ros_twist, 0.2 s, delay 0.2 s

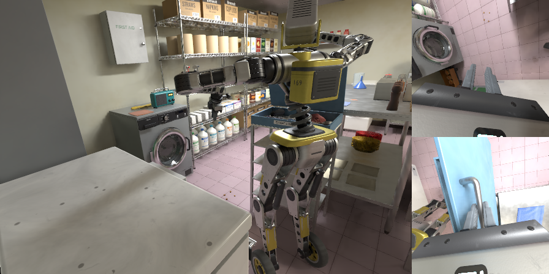R 437 -423 1180, 21 14 -97, 53 -85 0, 13. L 418 270 939, 42 -1 -91, -91 3 -42, 22. Base. Camera -746 714 1266, 89 -29 -34, -33 -94 -6

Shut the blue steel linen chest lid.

right_twist: {linear: {x: -0.052, y: 0.102, z: -0.048}, angular: {x: 0.01, y: -0.01, z: -0.04}}
right_gripper: {position: 0.000}
left_twist: {linear: {x: 0.000, y: 0.000, z: 0.000}, angular: {x: 0.00, y: 0.00, z: 0.00}}
left_gripper: {position: 0.022}
cmd_vel: {linear: {x: 0.000, y: 0.000}, angular: {z: 0.00}}
